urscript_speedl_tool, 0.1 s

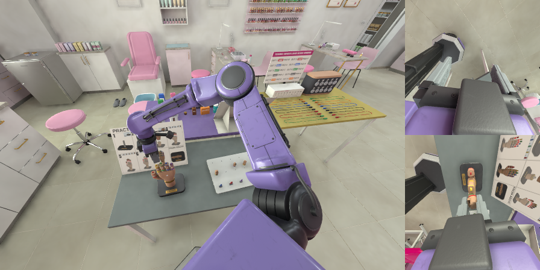R -212 513 367, 1 100 0, -35 0 94, 21. L -493 431 -190, 0 100 0, -75 0 66, 94. Head -42 45. Camera 800, 0 71 71, 100 0 0

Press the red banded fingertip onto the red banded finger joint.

speedl(in_tool([0.083, -0.001, 0.096, 0.00, 0.01, 0.30]), a=5) # right
rq_move(255) # right
speedl(in_tool([0.000, 0.000, 0.000, 0.00, 0.00, 0.00]), a=5) # left
rq_move(0) # left
set_head([0.00, 0.00])
